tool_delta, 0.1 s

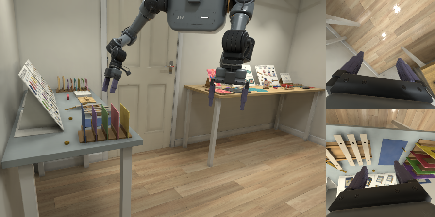R -294 240 1192, -22 93 -29, 69 -6 -72, 74. L 229 170 718, 0 100 0, 95 0 -31, 94. Base. Camera 397, 2 27 96, 100 -6 0

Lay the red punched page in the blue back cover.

R493511505489490489467 L500500500 B500500500
